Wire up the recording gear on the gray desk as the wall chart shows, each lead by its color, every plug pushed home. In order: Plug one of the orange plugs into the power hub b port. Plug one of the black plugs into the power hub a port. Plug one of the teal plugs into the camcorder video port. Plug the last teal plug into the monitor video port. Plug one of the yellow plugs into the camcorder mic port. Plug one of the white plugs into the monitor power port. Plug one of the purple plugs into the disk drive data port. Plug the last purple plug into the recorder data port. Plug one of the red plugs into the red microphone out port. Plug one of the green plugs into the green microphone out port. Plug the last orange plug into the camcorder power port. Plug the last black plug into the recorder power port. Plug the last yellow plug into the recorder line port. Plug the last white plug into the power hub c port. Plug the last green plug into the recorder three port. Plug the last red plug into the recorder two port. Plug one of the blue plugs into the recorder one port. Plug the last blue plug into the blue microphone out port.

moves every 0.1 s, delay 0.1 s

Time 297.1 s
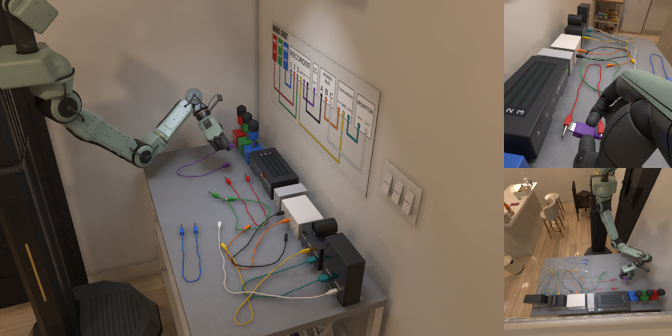C531 R473745691549587507516499401004t522539628i524571631m508553576r486551568e383732658

R510492472500502497500
R511495471
R511499470500501500500
R511501470
R511501471499501500500
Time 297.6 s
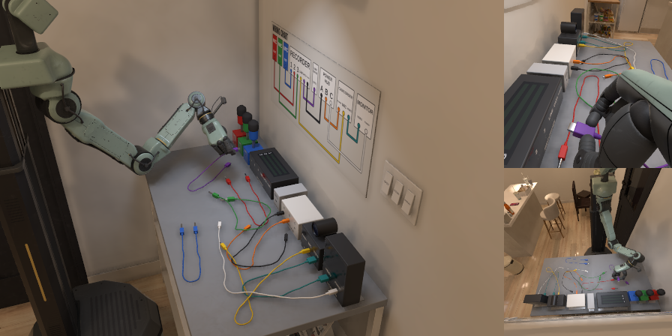C531 R479742674552585506513499401004t522539628i524571631m508553576r486551568e385736651

R510501470499501501500
R511501470
R511502470500501500500
R510502470
R510501470499501500500
